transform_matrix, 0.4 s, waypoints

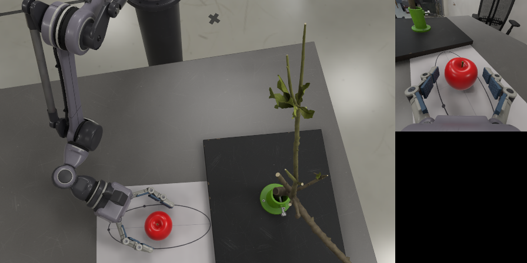R 562 -73 30, 53 75 -39, 83 -55 8, 95. Camera 656 -8 998, -30 5 -95, 17 99 0
matrix: 0.152 0.832 0.533 0.562 0.367 -0.548 0.751 -0.073 0.918 0.082 -0.389 0.030; gripper: 0.095

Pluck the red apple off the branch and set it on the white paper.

matrix: 0.152 0.832 0.533 0.558 0.367 -0.548 0.751 -0.080 0.918 0.082 -0.389 0.042; gripper: 0.106
